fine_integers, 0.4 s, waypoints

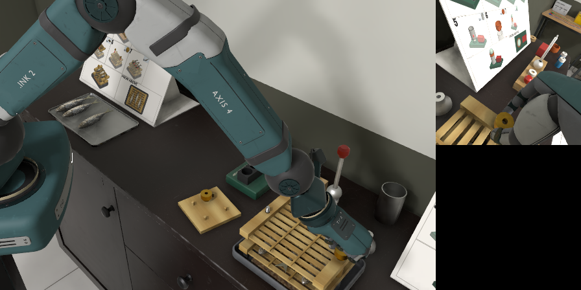R 654 -137 963, 16 33 -93, 70 -70 -13, 12, tips 15 28 124, 15 66 125, 7 45 63. Base. Camera 343 -625 1597, 12 79 -60, 99 -15 1
65366,-13678,96308,-26557,-10680,-4017,1228,1539,2819,12434,1503,6620,12539,677,4474,6282,0,0,0

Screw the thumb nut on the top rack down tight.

65173,-13724,96326,-26687,-8306,-6310,0,1658,4042,12111,1655,5305,12210,674,4478,6274,-7,0,3
